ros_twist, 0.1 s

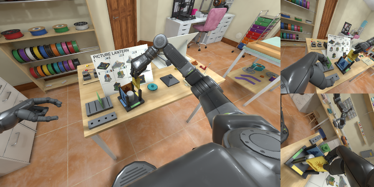R 532 -197 1071, 31 18 -93, -27 96 9, 0, tips 15 41 124, 24 54 125, 7 53 125, -10 43 56, -22 42 51. L 402 197 1111, -7 -82 -57, -100 9 0, 50, tips 15 -15 124, 24 -79 126, 6 -80 125, -10 -40 67, -22 -39 60. Base. Head -23 48. Camera 65 -29 1467, 61 -26 -75, -38 -92 0

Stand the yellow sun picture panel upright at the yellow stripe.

right_twist: {linear: {x: 0.001, y: 0.004, z: -0.112}, angular: {x: 0.00, y: 0.00, z: 0.00}}
right_gripper: {position: 0.000}
right_thumb: {thumb_x: 0.000, thumb_y: 0.000, thumb_z: 0.000}
right_index: {index_x: 0.000, index_y: 0.000, index_z: 0.000}
right_middle: {middle_x: 0.000, middle_y: 0.000, middle_z: 0.000}
right_ring: {ring_x: 0.000, ring_y: 0.000, ring_z: 0.000}
right_little: {little_x: 0.000, little_y: 0.000, little_z: 0.000}
left_twist: {linear: {x: 0.000, y: 0.000, z: 0.000}, angular: {x: 0.00, y: 0.00, z: 0.00}}
left_gripper: {position: 0.050}
left_thumb: {thumb_x: 0.000, thumb_y: 0.000, thumb_z: 0.000}
left_index: {index_x: 0.000, index_y: 0.000, index_z: 0.000}
left_middle: {middle_x: 0.000, middle_y: 0.000, middle_z: 0.000}
left_ring: {ring_x: 0.000, ring_y: 0.000, ring_z: 0.000}
left_little: {little_x: 0.000, little_y: 0.000, little_z: 0.000}
cmd_vel: {linear: {x: 0.000, y: 0.000}, angular: {z: 0.00}}
head: {pan: 0.00, tilt: 0.00}
